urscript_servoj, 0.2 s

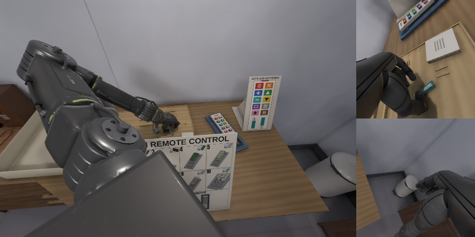R joints 123 49 -98 114 83 -81 66, 505 -160 380, 0 0 -100, 100 0 0, 81, tips 13 -10 103, 18 89 104, 3 89 105, -11 90 102, -24 88 86. L joints 47 103 -96 124 15 -17 68, 322 414 29, 0 0 -100, -99 14 0, 11, tips 14 -22 91, 15 -56 92, 5 -36 62, -8 -34 55, -18 -33 50. Torso joints 693. Base. Head 53 49. Camera 99 63 600, 39 52 -76, 80 -61 0
servoj([2.1416, 0.8540, -1.7143, 1.9843, 1.4438, -1.4090, 1.1453]) # right
rq_move(0) # right
set_thumb([0.013, -0.010, 0.103]) # right
set_index([0.018, 0.089, 0.104]) # right
set_middle([0.003, 0.089, 0.105]) # right
set_ring([-0.011, 0.090, 0.102]) # right
set_little([-0.024, 0.088, 0.086]) # right
servoj([0.8235, 1.7943, -1.6798, 2.1604, 0.2576, -0.2988, 1.1912]) # left
rq_move(219) # left
set_thumb([0.014, -0.022, 0.091]) # left
set_index([0.015, -0.056, 0.092]) # left
set_middle([0.005, -0.036, 0.062]) # left
set_ring([-0.008, -0.034, 0.055]) # left
set_little([-0.018, -0.033, 0.050]) # left
set_torso([0.693])
set_base([0.000, 0.000, 0.0000])
set_head([0.9204, 0.8609])

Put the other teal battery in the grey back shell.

servoj([0.8428, 1.7765, -1.7112, 2.1451, 0.2201, -0.3002, 1.2221]) # left
rq_move(218) # left
set_index([0.015, -0.055, 0.092]) # left
set_little([-0.017, -0.033, 0.050]) # left
set_base([0.000, 0.000, 0.0004])
